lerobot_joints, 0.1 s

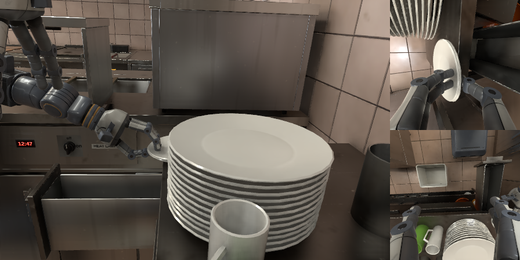R joints 6 115 170 0 -115 -95, 583 -222 1149, 0 0 -100, 0 100 0, 126, tips 0 -75 146, 12 74 147, -12 74 147. L joints -14 80 65 -31 -24 36, 726 50 938, 87 -1 -49, -49 0 -87, 3, tips 0 11 144, 12 -9 145, -12 -8 145. Torso joints 632. Camera 774 -590 1244, 8 93 -37, 100 -7 4
{"right_j1.pos": 5.5, "right_j2.pos": 115.2, "right_j3.pos": 170.2, "right_j4.pos": 0.0, "right_j5.pos": -115.2, "right_j6.pos": -95.5, "right_grip.pos": 100, "right_thumb_x.pos": 0.0, "right_thumb_y.pos": -74.9, "right_thumb_z.pos": 145.6, "right_index_x.pos": 11.5, "right_index_y.pos": 73.6, "right_index_z.pos": 146.8, "right_middle_x.pos": -11.5, "right_middle_y.pos": 73.6, "right_middle_z.pos": 146.8, "left_j1.pos": -14.3, "left_j2.pos": 80.2, "left_j3.pos": 65.1, "left_j4.pos": -31.3, "left_j5.pos": -23.7, "left_j6.pos": 36.1, "left_grip.pos": 2, "left_thumb_x.pos": 0.0, "left_thumb_y.pos": 11.2, "left_thumb_z.pos": 144.5, "left_index_x.pos": 11.5, "left_index_y.pos": -8.8, "left_index_z.pos": 144.7, "left_middle_x.pos": -11.5, "left_middle_y.pos": -8.5, "left_middle_z.pos": 145.3, "t1.pos": 632.5}

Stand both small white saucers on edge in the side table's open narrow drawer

{"right_j1.pos": 5.5, "right_j2.pos": 115.2, "right_j3.pos": 170.1, "right_j4.pos": 0.0, "right_j5.pos": -115.2, "right_j6.pos": -95.5, "right_grip.pos": 100, "right_thumb_x.pos": 0.0, "right_thumb_y.pos": -74.9, "right_thumb_z.pos": 145.6, "right_index_x.pos": 11.5, "right_index_y.pos": 73.6, "right_index_z.pos": 146.8, "right_middle_x.pos": -11.5, "right_middle_y.pos": 73.6, "right_middle_z.pos": 146.8, "left_j1.pos": -14.8, "left_j2.pos": 84.2, "left_j3.pos": 56.5, "left_j4.pos": -27.2, "left_j5.pos": -28.9, "left_j6.pos": 35.4, "left_grip.pos": 0, "left_thumb_x.pos": 0.0, "left_thumb_y.pos": -8.6, "left_thumb_z.pos": 133.6, "left_index_x.pos": 11.5, "left_index_y.pos": 3.6, "left_index_z.pos": 139.3, "left_middle_x.pos": -11.5, "left_middle_y.pos": 6.8, "left_middle_z.pos": 138.2, "t1.pos": 632.6}
